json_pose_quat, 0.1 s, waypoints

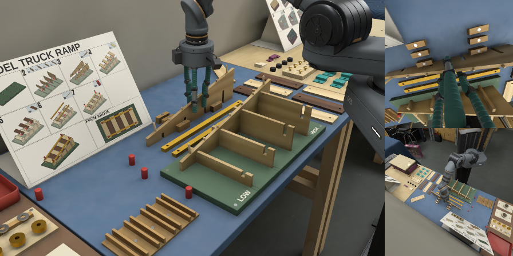R 469 -387 36, 0 0 -100, -17 -99 0, 37. Base. Camera 487 691 572, -1 -87 -50, -100 1 0
{"arm": {"position": [0.469, -0.387, 0.036], "rotation": [0.001, 0.997, -0.084, 0.001], "gripper": 0.037}, "base": [0.000, 0.000, 0.000]}

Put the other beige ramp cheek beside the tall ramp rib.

{"arm": {"position": [0.469, -0.387, 0.037], "rotation": [-0.001, 0.996, -0.084, 0.000], "gripper": 0.000}}
